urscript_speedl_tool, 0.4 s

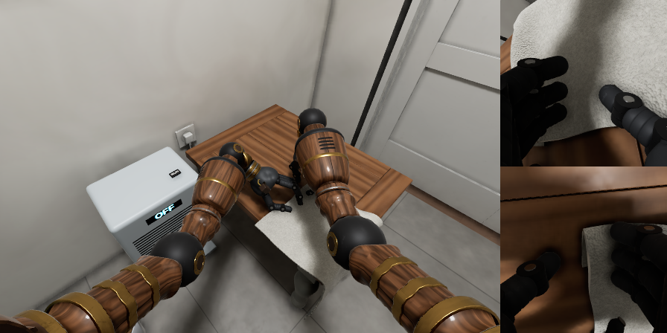R 183 633 542, 7 99 -7, 67 -10 -73, 42, tips 0 -29 144, 23 30 146, 0 31 146, -23 31 146. L 128 622 452, 77 53 -34, -63 69 -35, 26, tips 0 22 145, 23 -21 146, 0 -21 146, -23 -21 146. Head 3 46. Camera 1104, 0 72 70, 100 0 0

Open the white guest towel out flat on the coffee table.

speedl(in_tool([0.001, 0.009, 0.002, -0.05, -0.01, 0.00]), a=5) # right
rq_move(184) # right
set_thumb([0.000, -0.013, 0.006]) # right
set_index([0.000, -0.001, 0.003]) # right
set_middle([0.000, -0.001, 0.003]) # right
set_ring([0.000, -0.001, 0.003]) # right
speedl(in_tool([0.000, 0.000, 0.000, 0.00, 0.00, 0.00]), a=5) # left
rq_move(192) # left
set_thumb([0.000, 0.000, 0.000]) # left
set_index([0.000, 0.000, 0.000]) # left
set_middle([0.000, 0.000, 0.000]) # left
set_ring([0.000, 0.000, 0.000]) # left
set_head([0.00, 0.00])
